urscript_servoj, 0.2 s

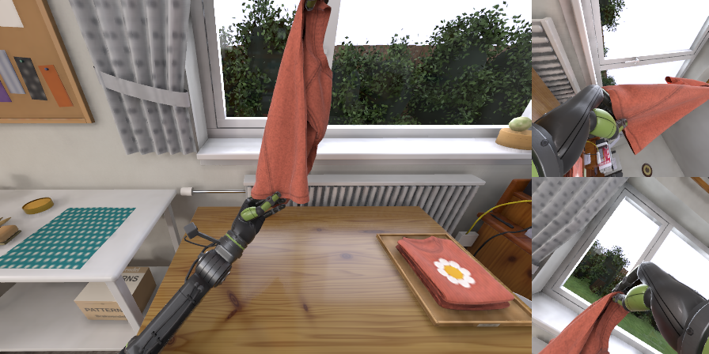R joints 137 26 -84 76 63 -63 52, 567 -78 645, 76 14 -64, 63 9 77, 0, tips 15 41 125, 22 52 126, 4 49 126, -12 47 122, -28 49 109. L joints 29 15 -37 98 4 8 145, 531 -25 267, 2 -79 62, -100 -1 1, 0, tips 14 -39 123, 22 -50 126, 3 -45 124, -12 -47 122, -28 -49 110. Torso joints 286. Base. Head 0 29. Camera 113 -1 542, 88 0 -48, 0 -100 0
servoj([2.3924, 0.4522, -1.4625, 1.3267, 1.1028, -1.0983, 0.9074]) # right
rq_move(255) # right
set_thumb([0.015, 0.041, 0.125]) # right
set_index([0.022, 0.052, 0.126]) # right
set_middle([0.004, 0.049, 0.126]) # right
set_ring([-0.012, 0.047, 0.122]) # right
set_little([-0.028, 0.049, 0.109]) # right
servoj([0.5140, 0.2696, -0.6393, 1.7185, 0.0626, 0.1391, 2.5340]) # left
rq_move(255) # left
set_thumb([0.014, -0.039, 0.123]) # left
set_index([0.022, -0.050, 0.126]) # left
set_middle([0.003, -0.045, 0.124]) # left
set_ring([-0.012, -0.047, 0.122]) # left
set_little([-0.028, -0.049, 0.110]) # left
set_torso([0.286])
set_base([0.000, 0.000, 0.0000])
set_head([-0.0017, 0.4986])

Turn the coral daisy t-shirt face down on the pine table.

servoj([2.3925, 0.4545, -1.4619, 1.3291, 1.1029, -1.0985, 0.9069]) # right
rq_move(254) # right
set_thumb([0.021, 0.084, 0.098]) # right
set_index([0.018, 0.026, 0.113]) # right
set_middle([0.005, 0.035, 0.118]) # right
set_little([-0.028, 0.050, 0.109]) # right
servoj([0.5164, 0.2812, -0.6418, 1.7298, 0.0622, 0.1251, 2.5339]) # left
set_thumb([0.021, -0.077, 0.101]) # left
set_index([0.018, -0.024, 0.112]) # left
set_middle([0.006, -0.036, 0.119]) # left
set_base([0.000, 0.000, -0.0001])
set_head([-0.0028, 0.5006])
